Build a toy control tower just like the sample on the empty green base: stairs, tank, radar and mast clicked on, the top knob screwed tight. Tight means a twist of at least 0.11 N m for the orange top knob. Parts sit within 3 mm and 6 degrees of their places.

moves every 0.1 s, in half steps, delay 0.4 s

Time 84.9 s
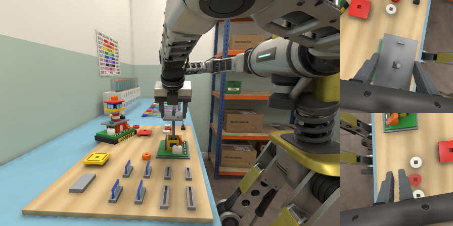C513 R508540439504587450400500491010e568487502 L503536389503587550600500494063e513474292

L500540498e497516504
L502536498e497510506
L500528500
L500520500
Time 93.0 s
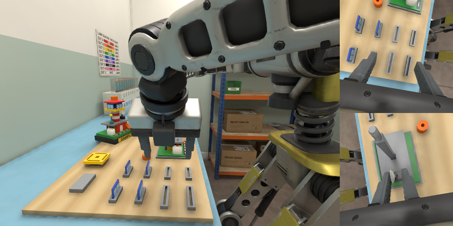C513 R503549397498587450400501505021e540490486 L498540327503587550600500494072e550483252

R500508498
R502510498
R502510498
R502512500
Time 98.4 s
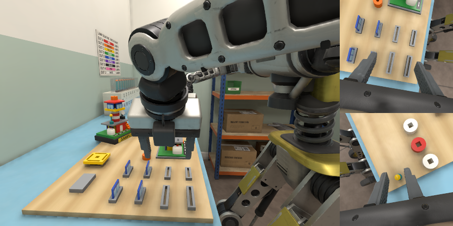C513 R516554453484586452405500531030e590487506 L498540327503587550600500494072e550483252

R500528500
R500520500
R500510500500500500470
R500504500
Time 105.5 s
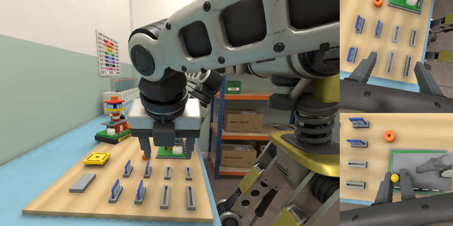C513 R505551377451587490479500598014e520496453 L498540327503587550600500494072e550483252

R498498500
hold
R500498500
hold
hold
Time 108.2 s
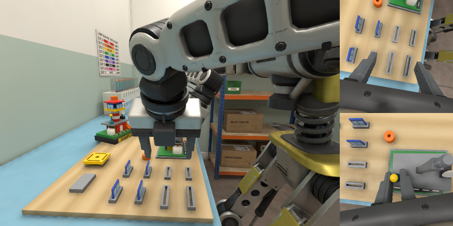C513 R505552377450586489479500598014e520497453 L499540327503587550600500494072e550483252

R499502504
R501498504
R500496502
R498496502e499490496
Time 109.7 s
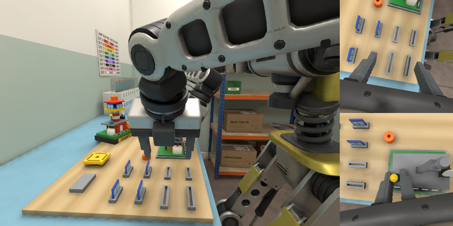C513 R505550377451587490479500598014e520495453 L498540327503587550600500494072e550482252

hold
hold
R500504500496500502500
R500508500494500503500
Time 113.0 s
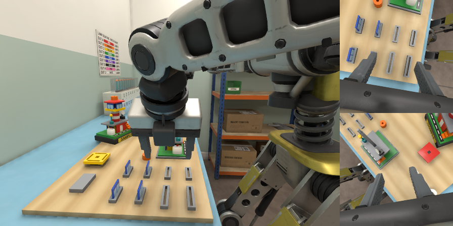C513 R504521427475586455414502551048e567487502 L498540327503587550600500494072e550482252

R489596524502468502500
R496582515502474502500
R499562508502482502500e483514492
R498538502502490502500
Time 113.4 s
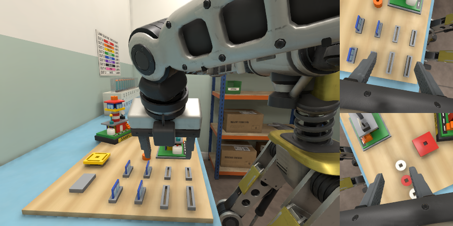C513 R499539439487586451404501527048e568492502 L498540327503587550600500494072e550482252

R498518500
R500508500500498500500
hold
hold
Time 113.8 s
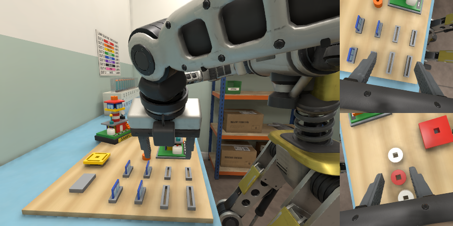C513 R497557442497586450400501508048e564497500 L498540327503587550600500494072e550482252

hold
R500502500
R500508500
R502514498
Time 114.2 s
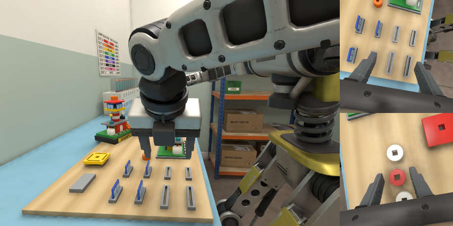C513 R497560442498587450400500505048e563498499 L498540327503587550600500494072e550482252

R502518498
R502514500
R502508500
hold
R500502498
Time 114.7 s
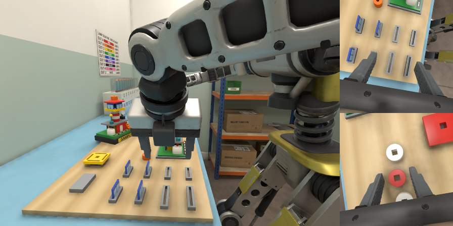C513 R497562442497587450400500505048e563498499 L498540327503587550600500494072e550482252

R500500500500502500460
R500500500500502500460
R500500500500500500460
R500500500500500500490
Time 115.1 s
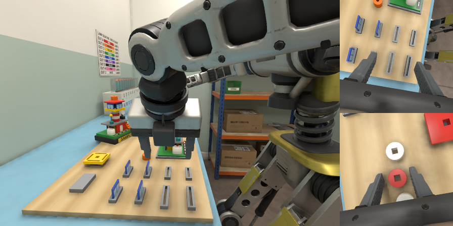C513 R498564442498587450400500505048e563499499 L498540327503587550600500494072e550482252

R500500500500500500490
R500496500500500500490
R500488498
R499472494
R500456486
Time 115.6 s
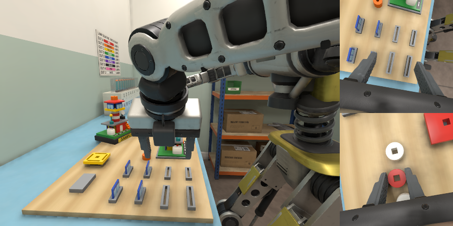C513 R498564442497587450400500506032e563499499 L498540327503587550600500494072e550482252

R500436472
R499422460
R501420447
R506424439
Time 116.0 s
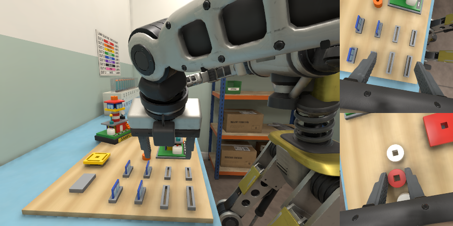C513 R498561441497587450400500506032e563498499 L498540327503587550600500494072e550482252

R509426430
R509432426e462478483
R508440422e457476479
R508446418
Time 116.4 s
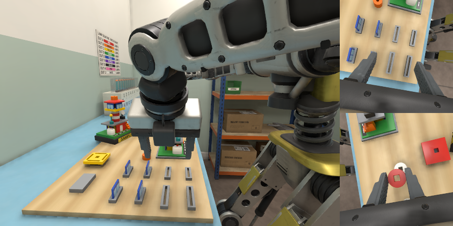C513 R498545433497587450400500506032e560495499 L498540327503587550600500494072e550482252

R509456412
R508466408
R510480408
R509490412
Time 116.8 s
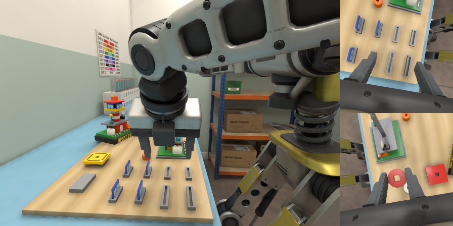C513 R500530417497587450400500506032e552490495 L498540327503587550600500494072e550483252

R507498431
R504504453
R501508476
R499508492
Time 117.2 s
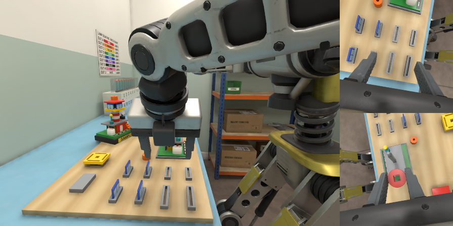C513 R501522397497587451400500506032e539487485 L498540327503587550600500494072e550483252

R500508498
R502506500
hold
hold
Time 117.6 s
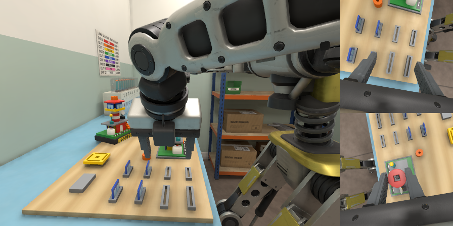C513 R503523386497587450400500506032e533487478 L498540327503587550600500494072e550483252

hold
hold
hold
R500502502
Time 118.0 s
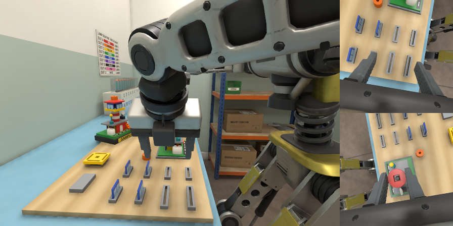C513 R503524385497587450400500506032e533488478 L498540327503587550600500494072e550483252

R502504502
R502506502
R502508502
R500510502
R500512502
R500514502
R502514500
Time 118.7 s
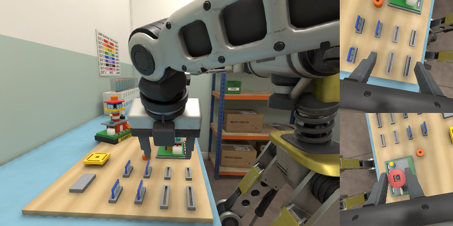C513 R503525386497587450400500506032e533488479 L498540327503587550600500494072e550483252

R500518498
R500524498
R502534500
R500540502
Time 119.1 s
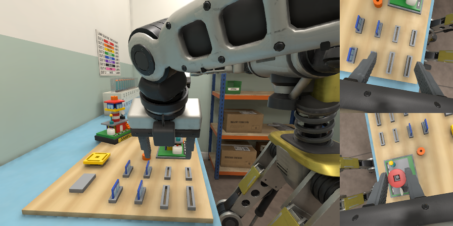C513 R503528386497587450400500506032e533490479 L498540327503587550600500494072e550483252

R500540502
R500540502e502508500
R500542502e502510500
R500544502
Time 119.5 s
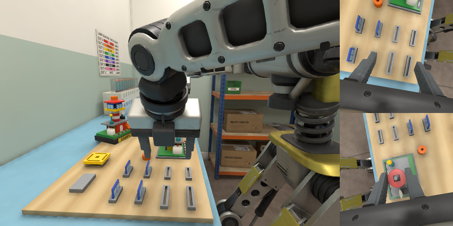C513 R503534386497587450400500506032e534492479 L498540327503587550600500494072e550483252

R500542502
R500538502
R500530502
R500522500
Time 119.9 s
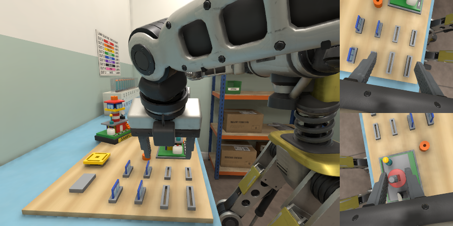C513 R503543386497587450400500506032e534495479 L498540327503587550600500494072e550483252

R500512502
R498506502
hold
hold
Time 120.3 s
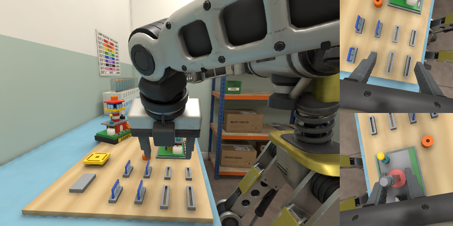C513 R503550386497586450400500506032e535499479 L498540327503587550600500494072e550483252

R498506502502500500514
R498506502502500500510
hold
hold
R502496500
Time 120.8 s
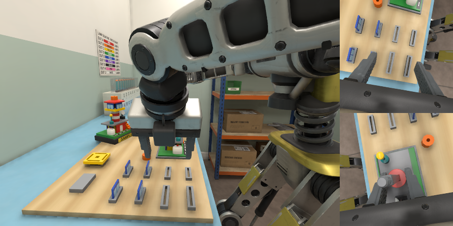C513 R503551386497586450400500506032e535500479 L499540327503587550600500494072e550483252

R502490504
R499474510
R496456519
R494442531
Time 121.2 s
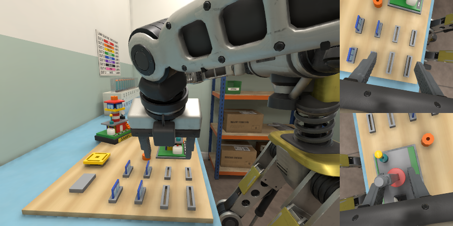C513 R503551386497587451400500506042e535500479 L498540327503587550600500494072e550483252

R492434545
R490442562
R488464578500498500500
R485490587500498500506
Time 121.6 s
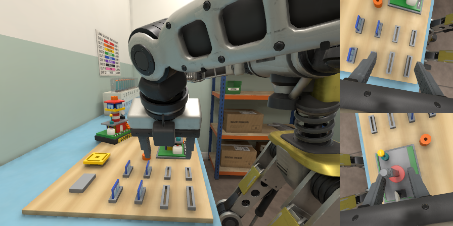C513 R503546388497587451400500506042e536497481 L498540327503587550600500494072e550483252

R481514589
R479534587
R480550581
R485564569e530512516
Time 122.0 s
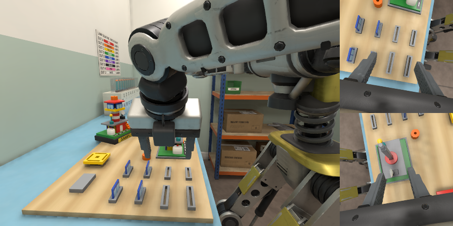C513 R501534402497587450400500506042e543492488 L498540327503587550600500494072e550483252

R488576552e519516508
R490576536e510518503
R495568521
R497546510
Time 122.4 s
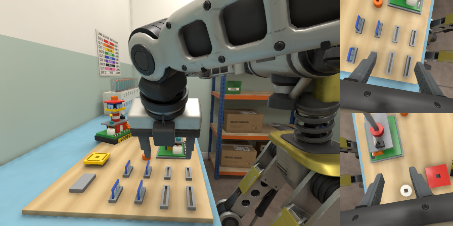C513 R496541421497587450400500505048e553494495 L498540327503587550600500494072e550483252

R500524502
R500510500
hold
R500500500
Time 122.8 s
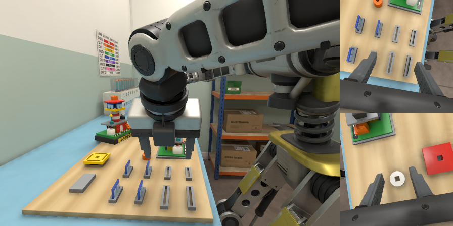C513 R494557430498587450400500505048e556498496 L498541327503587550600500494072e550483252

hold
hold
R502500500500498500500
R504504499
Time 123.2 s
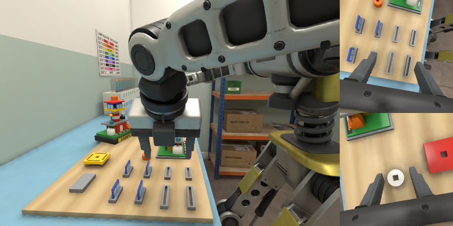C513 R495560430497587450400500505048e556499496 L498540327503587550600500494072e550483252

R506510497
R506516497
R504514498498500500500
R502510498
R500506500
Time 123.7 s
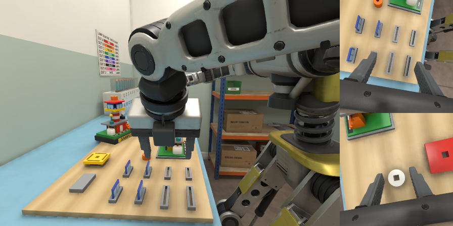C513 R495561430498587450400500504048e556499496 L498540327503587550600500494072e550483252

hold
hold
R500500500500500500460
R500500500500500500460
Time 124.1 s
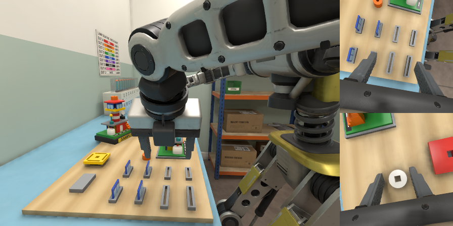C513 R496563429498586450400500504048e556501496 L498540327503587550600500494072e550483252

R500500500500500500467
hold
hold
R500496500
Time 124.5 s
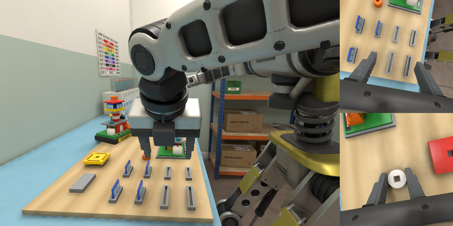C513 R496563429498586450400500504033e556501496 L498540327503587550600500494072e550483252

R500488498
R501472494
R502452488
R501432478
R500418468
R502414455
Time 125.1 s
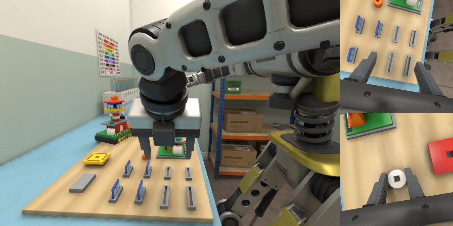C513 R496562429498586450400500504032e556500496 L498540327503587550600500494072e550483252

R505414443
R509420432
R515430426e459470475
R516440421
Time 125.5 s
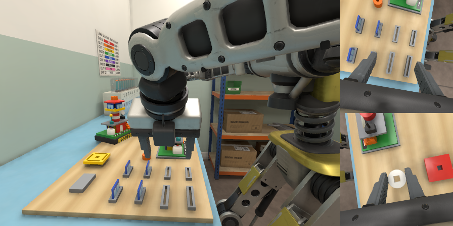C513 R496546423497586450400500504032e555496496 L498540327503587550600500494072e550483252

R516448419
R516460417500500500500
R514472420
R510486434
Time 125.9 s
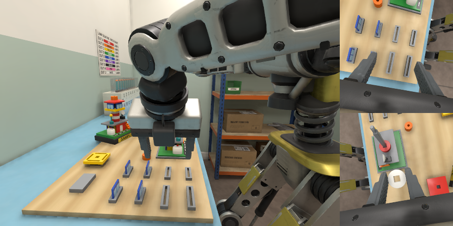C513 R498529408498587450400500504032e547491492 L498540327503587550600500494072e550483252

R508498455
R507506477
R505508491
R502508498
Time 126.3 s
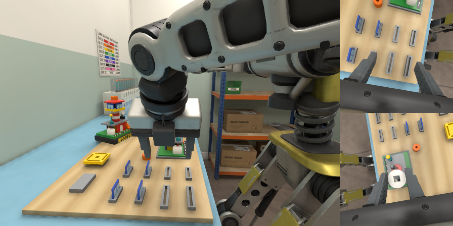C513 R502521390498587450400500504032e536486482 L498540327503587550600500494072e550483252

R500508500
hold
hold
hold
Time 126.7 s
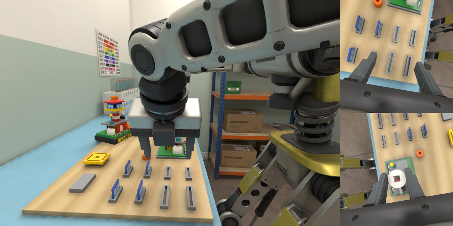C513 R503522386498587450400500504032e533486479 L498540327503587550600500494072e550483252

R500502500
hold
R502504500
R504506499
R504506499
R502506500
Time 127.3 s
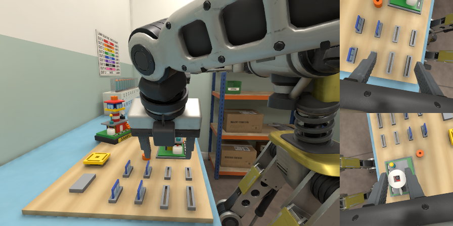C513 R503523386498587450400500504032e533487479 L498540327503587550600500494072e550483252

R500508500
R498510500
R498512500
R500514500
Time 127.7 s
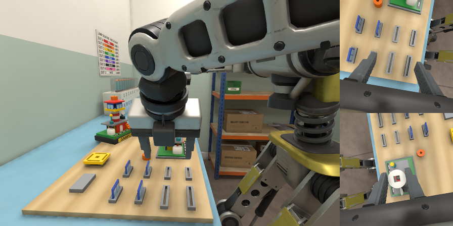C513 R503524386498587450400500504032e533487479 L498540327503587550600500494072e550483252

R500514500
R500516500
R500522500
R502530500
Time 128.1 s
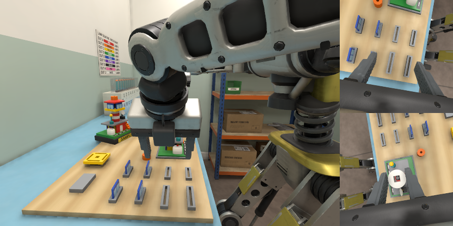C513 R503526386498587450400500504032e533488479 L498540327503587550600500494072e550483252

R502536500
R502540500
R502542500
R500542498
